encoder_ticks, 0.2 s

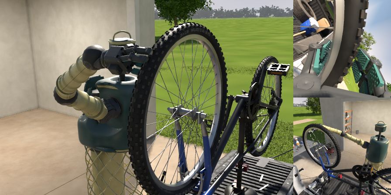R joints 145 58 51 46 -42 -31 101, 890 -829 904, 100 -1 -1, 0 -69 72, 60. Torso joints 754. Camera 1442 -1568 1037, -59 77 -25, 80 60 -2
3697,2704,2634,2573,1575,1692,3199,60,754

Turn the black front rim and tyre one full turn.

3723,2685,2614,2592,1552,1698,3180,56,755
